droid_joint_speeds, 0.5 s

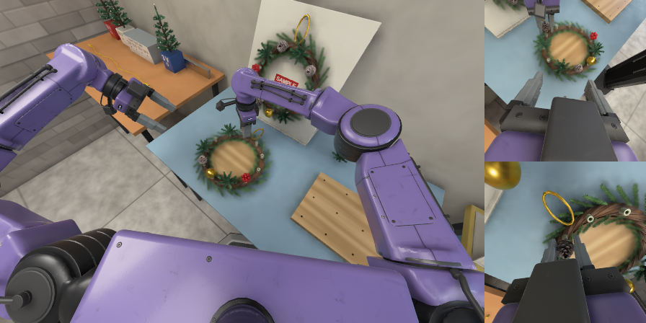R joints 100 -4 70 54 -40 -96 149, 566 57 68, -1 0 -100, -91 -42 1, 33. L joints 115 82 74 102 -14 -97 -39, 462 297 206, 2 -71 -71, -100 -3 0, 84. Torso joints 630. Base. Camera 117 10 571, 51 7 -86, 13 -99 0

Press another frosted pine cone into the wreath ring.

[-0.01, -0.01, -0.01, -0.01, -0.01, 0.02, -0.01, 0.73, 0.00, 0.00, 0.00, 0.00, 0.00, 0.00, 0.00, 0.10, 0.000, 0.000, 0.000, 0.000]
